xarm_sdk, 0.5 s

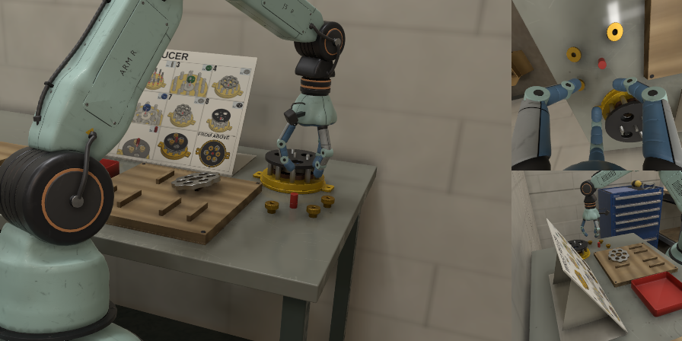R 352 -380 85, -1 0 -100, 90 43 -1, 54, tips 0 -35 146, 31 18 146, -30 17 147. Base. Camera -703 -243 409, 95 -3 -31, -1 -100 6
arm.set_servo_cartesian([351.8, -380.2, 84.9, -179.6, 0.0, 115.8])
arm.set_gripper_position(323)
arm.move_thumb(0.0, -34.8, 146.3)
arm.move_index(30.6, 17.7, 146.2)
arm.move_middle(-30.3, 17.2, 146.5)
base.move(0.0, 0.0, 0.0)

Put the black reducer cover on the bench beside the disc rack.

arm.set_servo_cartesian([458.6, -366.0, 111.4, -180.3, 0.2, 98.8])
arm.set_gripper_position(324)
arm.move_thumb(0.0, -34.9, 146.3)
arm.move_index(30.7, 17.9, 146.2)
arm.move_middle(-30.5, 17.2, 146.5)
base.move(-0.2, -0.1, 0.0)
